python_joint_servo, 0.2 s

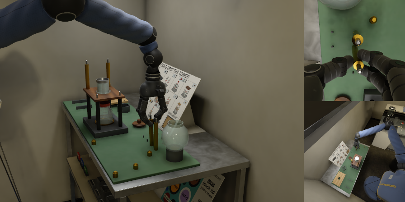R joints 120 37 -130 96 -68 21 -44, 821 -305 126, -1 0 -100, -99 -16 1, 4, tips 0 -12 176, 15 14 177, -15 15 178. Torso joints 603. Base. Camera 482 -1605 643, 24 92 -31, 97 -25 1
arm.servo_j([2.096, 0.641, -2.262, 1.673, -1.180, 0.372, -0.772])
arm.gripper.move(0.004)
arm.move_thumb(0.000, -0.012, 0.176)
arm.move_index(0.015, 0.014, 0.177)
arm.move_middle(-0.015, 0.015, 0.178)
torso.move(0.603)
base.move(0.000, 0.000, 0.000)

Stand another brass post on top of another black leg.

arm.servo_j([2.097, 0.641, -2.262, 1.674, -1.181, 0.373, -0.772])
arm.gripper.move(0.000)
arm.move_thumb(0.000, 0.001, 0.171)
arm.move_index(0.015, 0.006, 0.174)
arm.move_middle(-0.015, 0.006, 0.174)
